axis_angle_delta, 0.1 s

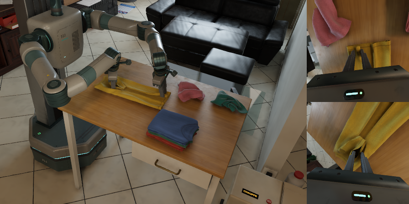R 457 -49 807, -20 32 -93, 49 -79 -38, 22. L 734 44 794, 7 26 -96, 5 -96 -26, 22. Base. Camera 1189 -1152 1728, -31 72 -62, 89 45 7

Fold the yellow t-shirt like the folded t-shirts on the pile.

right position: 0.4 -1.2 0.7; rotation: -0.09 -0.92 0.37 0.1
left position: -0.2 -1.4 0.4; rotation: -0.82 -0.57 0.00 0.6
